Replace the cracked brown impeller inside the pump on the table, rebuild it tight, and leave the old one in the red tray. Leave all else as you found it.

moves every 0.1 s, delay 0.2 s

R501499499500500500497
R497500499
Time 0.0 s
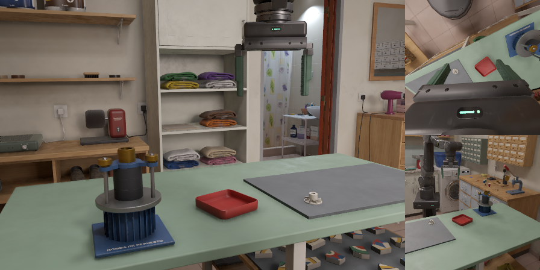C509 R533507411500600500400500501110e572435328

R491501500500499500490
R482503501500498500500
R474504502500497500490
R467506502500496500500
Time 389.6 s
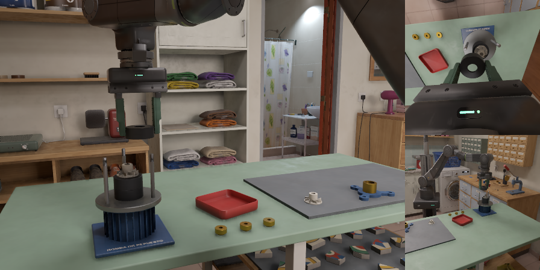C509 R473526423500600500406500466057e533460352

R543503522
R543503521
R542504521
R542505521
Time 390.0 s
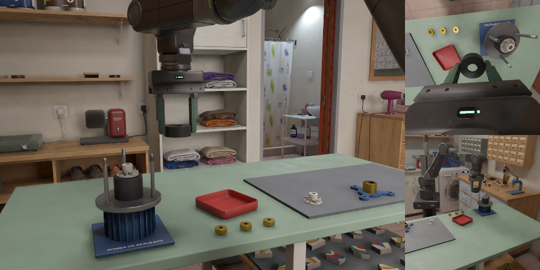C509 R491528433500600500406500466057e542457356

R543507521
R543508521
R542509521500499500500
R542510521
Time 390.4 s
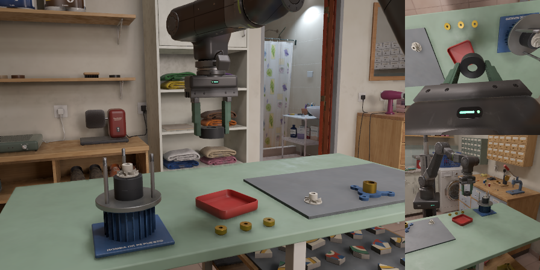C509 R508531442500600500406500466057e548456360

R542511521
R541510521
R541510521
R541510521
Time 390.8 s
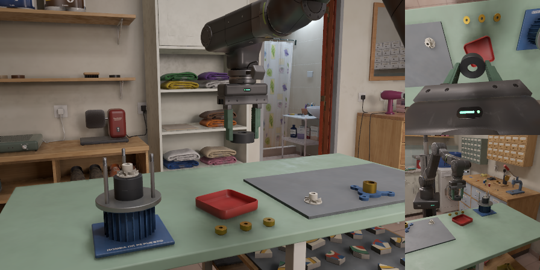C509 R529536454500600500406500465057e556458368

R541510521
R542510521
R542512521
R541512521
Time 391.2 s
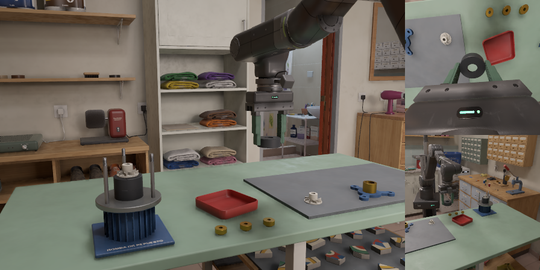C509 R547541464500600499406500465057e563462376

R541512521
R540512521
R538514521
R535521519
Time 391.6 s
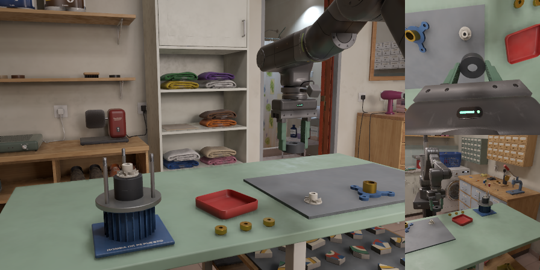C509 R565547474500600500406500465057e570469384

R530528515
R521533510
R513534505
R506531500
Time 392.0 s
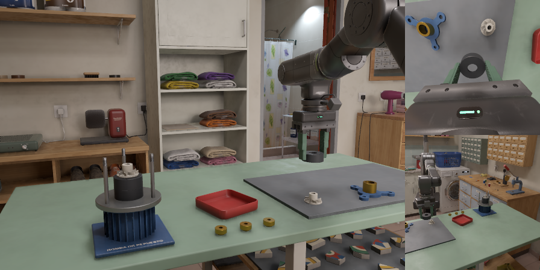C509 R579558482500600499406500465057e576478392

R502526498
R500517498
R500511499
R500504499
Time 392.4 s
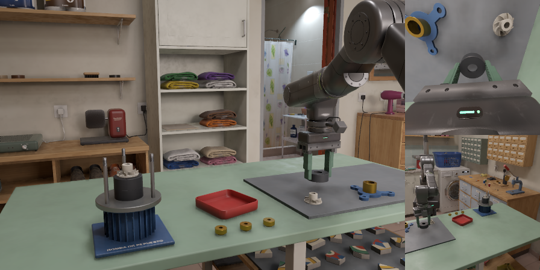C509 R581571482500600500406500465057e576482395

hold
hold
hold
R500499499
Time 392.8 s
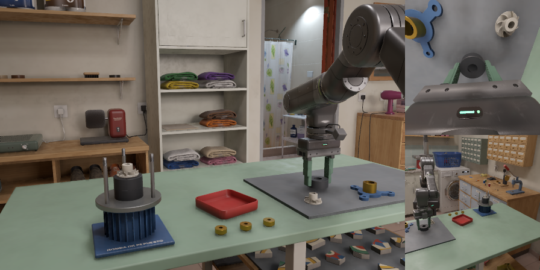C509 R581573482500600500406500465057e576482395

hold
R499499499
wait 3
R501500499
R501501499
R500502499
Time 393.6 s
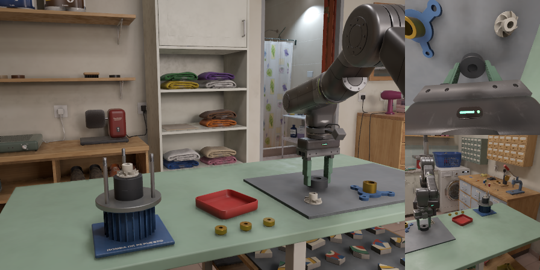C509 R581573482500600500406500465057e576482395

R500503499
R500503499
R501502500
R501502500
